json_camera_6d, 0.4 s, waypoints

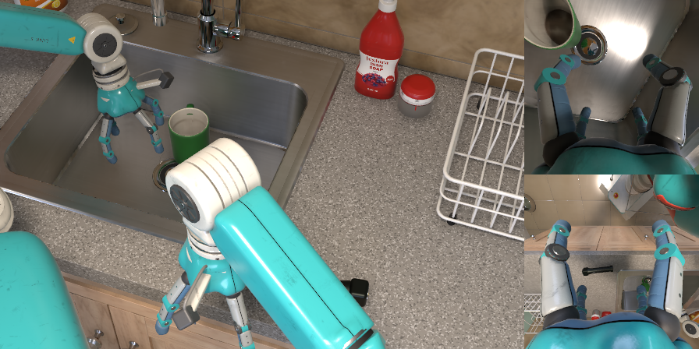R -46 146 912, 0 64 77, -43 -69 58, 126, tips 0 -73 123, 72 0 123, 0 72 123, -72 0 123. L -230 -66 1453, 20 75 63, 75 29 -59, 106, tips 0 60 123, 59 0 123, 0 -59 123, -59 0 123. Camera 1215, 0 -64 -77
{"right": {"position": [-0.046, 0.146, 0.912], "rotation": [-0.903, 0.328, -0.278, -0.430, -0.693, 0.579], "gripper": 0.126, "thumb": [0.000, -0.073, 0.123], "index": [0.072, 0.000, 0.123], "middle": [0.000, 0.072, 0.123], "ring": [-0.072, 0.000, 0.123]}, "left": {"position": [-0.230, -0.066, 1.453], "rotation": [0.628, -0.589, 0.508, 0.751, 0.291, -0.592], "gripper": 0.106, "thumb": [0.000, 0.060, 0.123], "index": [0.059, 0.000, 0.123], "middle": [0.000, -0.059, 0.123], "ring": [-0.059, 0.000, 0.123]}}

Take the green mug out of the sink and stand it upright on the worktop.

{"right": {"position": [-0.046, 0.146, 0.912], "rotation": [-0.903, 0.327, -0.278, -0.430, -0.692, 0.580], "gripper": 0.126, "thumb": [0.000, -0.073, 0.123], "index": [0.072, 0.000, 0.123], "middle": [0.000, 0.072, 0.123], "ring": [-0.072, 0.000, 0.123]}, "left": {"position": [-0.154, -0.119, 1.537], "rotation": [0.615, -0.600, 0.512, 0.760, 0.275, -0.589], "gripper": 0.106, "thumb": [0.000, 0.060, 0.123], "index": [0.060, 0.000, 0.123], "middle": [0.000, -0.060, 0.123], "ring": [-0.060, 0.000, 0.123]}}
